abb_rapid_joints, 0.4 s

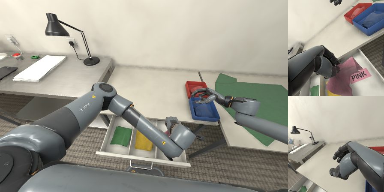R joints 21 90 -57 101 10 36 120, 519 -260 1030, -8 86 -50, 98 16 10, 30, tips 17 24 123, 26 70 124, 6 70 124, -13 40 67. L joints 71 13 -101 112 32 -96 130, 368 -134 906, -1 -1 -100, -99 -12 1, 0, tips 19 -44 121, 25 -59 125, 6 -55 123, -14 -43 57. Torso joints 735. Base. Head 6 50. Camera 127 7 1485, 64 7 -77, 10 -99 0
T_ROB_R: MoveAbsJ [20.8,89.6,-57.4,101.3,10.4,35.9,119.6], vmax, fine, tool0;
T_ROB_R: g_MoveTo 29.9;
T_ROB_R: Set_thumb [17.1,23.6,123.5];
T_ROB_R: Set_index [25.6,69.9,124.4];
T_ROB_R: Set_middle [5.6,70.0,124.5];
T_ROB_R: Set_ring [-13.1,40.5,66.8];
T_ROB_L: MoveAbsJ [71.5,12.9,-101.0,111.9,32.2,-95.9,129.7], vmax, fine, tool0;
T_ROB_L: g_MoveTo 0.0;
T_ROB_L: Set_thumb [18.5,-43.8,120.9];
T_ROB_L: Set_index [24.6,-59.0,124.7];
T_ROB_L: Set_middle [5.6,-54.9,123.4];
T_ROB_L: Set_ring [-13.6,-43.1,56.5];
Set_torso [734.7];
Set_base [0.0,0.0,0.0];
Set_head [5.9,50.1];

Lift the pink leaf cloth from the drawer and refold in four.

T_ROB_R: MoveAbsJ [22.4,86.2,-58.5,98.4,11.8,40.3,122.8], vmax, fine, tool0;
T_ROB_R: g_MoveTo 30.1;
T_ROB_R: Set_thumb [17.2,23.4,123.5];
T_ROB_R: Set_index [25.5,70.0,124.4];
T_ROB_R: Set_middle [5.6,70.1,124.5];
T_ROB_R: Set_ring [-13.2,40.5,66.9];
T_ROB_L: MoveAbsJ [74.4,21.0,-96.3,120.5,33.0,-98.0,125.8], vmax, fine, tool0;
T_ROB_L: Set_thumb [20.8,-65.2,110.5];
T_ROB_L: Set_index [23.7,-43.3,118.5];
T_ROB_L: Set_middle [5.6,-44.0,117.7];
T_ROB_L: Set_ring [-13.4,-42.3,56.2];
Set_base [0.2,0.0,0.0];
